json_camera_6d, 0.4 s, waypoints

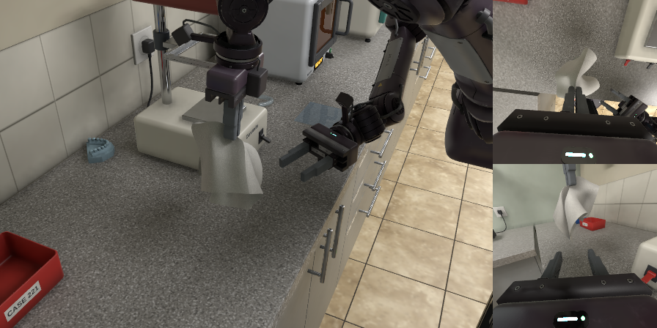R 96 7 937, -77 45 -46, -64 -45 63, 50. L -23 -55 778, -8 80 59, 39 -52 76, 2. Camera 647, 2 -82 -57
{"right": {"position": [0.096, 0.007, 0.937], "rotation": [-0.077, -0.774, -0.628, -0.636, -0.447, 0.629], "gripper": 0.050}, "left": {"position": [-0.023, -0.055, 0.778], "rotation": [-0.916, -0.291, 0.274, 0.392, -0.518, 0.760], "gripper": 0.002}}

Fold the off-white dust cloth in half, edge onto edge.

{"right": {"position": [0.070, 0.020, 0.912], "rotation": [-0.039, -0.792, -0.609, -0.694, -0.417, 0.587], "gripper": 0.039}, "left": {"position": [-0.024, -0.054, 0.778], "rotation": [-0.917, -0.291, 0.274, 0.392, -0.519, 0.760], "gripper": 0.001}}
